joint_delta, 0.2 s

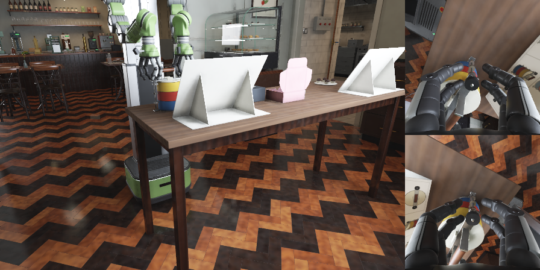R joints -2 13 45 48 129 135 -76, 585 -183 991, 0 0 -100, -89 -45 0, 34, tips 18 -25 146, 18 25 147, -18 25 147, -18 -25 147. L joints -22 22 30 56 127 138 -1, 566 4 991, 1 0 -100, 87 50 1, 34, tips 18 25 146, 18 -25 147, -18 -25 146, -18 26 147. Torso joints 827. Base. Camera 1823 -597 1160, -82 46 -34, 49 87 -2

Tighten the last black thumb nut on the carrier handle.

R499502517471520478336498t500502500i500498500m500497500r500503500 L496507473528488522699497t500498500i500503500m500502500r500497500 B500500500
